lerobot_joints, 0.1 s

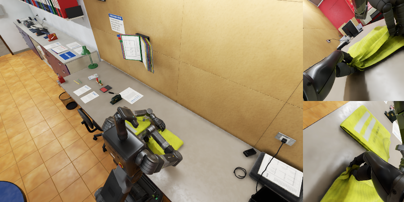R joints 48 8 -76 106 49 -84 -3, 279 98 38, 0 -26 -97, 0 97 -26, 0, tips 13 46 122, 26 55 125, 5 60 126, -12 51 122, -27 53 109. L joints 47 36 -60 68 126 -62 -92, 478 109 16, -1 -47 -88, 1 88 -47, 15, tips 16 -46 125, 21 -76 125, 4 -75 126, -12 -74 122, -27 -78 109. Torso joints 281. Base. Camera -246 -590 1359, 49 55 -68, 71 -70 -6
{"right_j1.pos": 48.3, "right_j2.pos": 7.5, "right_j3.pos": -75.9, "right_j4.pos": 106.2, "right_j5.pos": 49.0, "right_j6.pos": -84.1, "right_j7.pos": -2.9, "right_grip.pos": 0, "right_thumb_x.pos": 13.0, "right_thumb_y.pos": 46.3, "right_thumb_z.pos": 121.8, "right_index_x.pos": 26.2, "right_index_y.pos": 54.6, "right_index_z.pos": 125.1, "right_middle_x.pos": 4.6, "right_middle_y.pos": 60.4, "right_middle_z.pos": 126.5, "right_ring_x.pos": -12.4, "right_ring_y.pos": 51.4, "right_ring_z.pos": 122.0, "right_little_x.pos": -27.5, "right_little_y.pos": 52.6, "right_little_z.pos": 108.9, "left_j1.pos": 47.4, "left_j2.pos": 36.2, "left_j3.pos": -60.2, "left_j4.pos": 67.7, "left_j5.pos": 125.8, "left_j6.pos": -61.6, "left_j7.pos": -92.2, "left_grip.pos": 15, "left_thumb_x.pos": 15.5, "left_thumb_y.pos": -46.0, "left_thumb_z.pos": 124.9, "left_index_x.pos": 20.8, "left_index_y.pos": -76.1, "left_index_z.pos": 125.5, "left_middle_x.pos": 4.4, "left_middle_y.pos": -75.4, "left_middle_z.pos": 125.5, "left_ring_x.pos": -12.4, "left_ring_y.pos": -74.3, "left_ring_z.pos": 121.5, "left_little_x.pos": -27.3, "left_little_y.pos": -77.6, "left_little_z.pos": 109.5, "t1.pos": 281.3, "forward.pos": 0.0, "left.pos": 0.0, "turn_left.pos": 0.0}

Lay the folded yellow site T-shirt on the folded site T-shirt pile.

{"right_j1.pos": 48.3, "right_j2.pos": 7.5, "right_j3.pos": -75.9, "right_j4.pos": 106.2, "right_j5.pos": 49.0, "right_j6.pos": -84.1, "right_j7.pos": -2.9, "right_grip.pos": 0, "right_thumb_x.pos": 20.5, "right_thumb_y.pos": 76.6, "right_thumb_z.pos": 103.7, "right_index_x.pos": 19.1, "right_index_y.pos": 35.7, "right_index_z.pos": 115.6, "right_middle_x.pos": 5.0, "right_middle_y.pos": 45.5, "right_middle_z.pos": 119.3, "right_ring_x.pos": -12.3, "right_ring_y.pos": 51.0, "right_ring_z.pos": 121.8, "right_little_x.pos": -27.4, "right_little_y.pos": 52.5, "right_little_z.pos": 108.9, "left_j1.pos": 47.4, "left_j2.pos": 36.2, "left_j3.pos": -60.2, "left_j4.pos": 67.7, "left_j5.pos": 125.8, "left_j6.pos": -61.5, "left_j7.pos": -92.2, "left_grip.pos": 9, "left_thumb_x.pos": 15.4, "left_thumb_y.pos": -47.4, "left_thumb_z.pos": 124.5, "left_index_x.pos": 20.8, "left_index_y.pos": -71.1, "left_index_z.pos": 125.5, "left_middle_x.pos": 4.4, "left_middle_y.pos": -70.4, "left_middle_z.pos": 125.6, "left_ring_x.pos": -12.4, "left_ring_y.pos": -69.3, "left_ring_z.pos": 121.5, "left_little_x.pos": -27.3, "left_little_y.pos": -73.6, "left_little_z.pos": 109.5, "t1.pos": 281.3, "forward.pos": 0.0, "left.pos": -0.2, "turn_left.pos": 0.0}
